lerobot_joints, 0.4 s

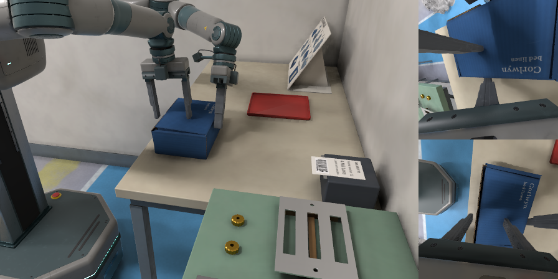R joints 102 16 -109 97 -85 73 -11, 616 -20 868, 9 0 -100, 100 -1 9, 90. L joints 87 13 -93 59 -73 69 41, 756 -20 846, -1 -42 -91, 1 91 -42, 0. Torso joints 621. Base. Camera 923 -908 1313, -19 85 -50, 98 21 -1
{"right_j1.pos": 102.5, "right_j2.pos": 16.2, "right_j3.pos": -108.7, "right_j4.pos": 96.7, "right_j5.pos": -85.1, "right_j6.pos": 72.7, "right_j7.pos": -10.8, "right_grip.pos": 71, "left_j1.pos": 86.8, "left_j2.pos": 13.1, "left_j3.pos": -92.6, "left_j4.pos": 58.5, "left_j5.pos": -72.6, "left_j6.pos": 68.6, "left_j7.pos": 40.9, "left_grip.pos": 0, "t1.pos": 621.0, "forward.pos": 0.0, "left.pos": 0.0, "turn_left.pos": 0.0}

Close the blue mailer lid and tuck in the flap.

{"right_j1.pos": 101.4, "right_j2.pos": 15.8, "right_j3.pos": -108.9, "right_j4.pos": 95.4, "right_j5.pos": -84.5, "right_j6.pos": 72.8, "right_j7.pos": -11.8, "right_grip.pos": 70, "left_j1.pos": 86.8, "left_j2.pos": 13.0, "left_j3.pos": -92.6, "left_j4.pos": 58.3, "left_j5.pos": -72.6, "left_j6.pos": 68.6, "left_j7.pos": 40.8, "left_grip.pos": 1, "t1.pos": 620.9, "forward.pos": 0.1, "left.pos": 0.0, "turn_left.pos": 0.0}
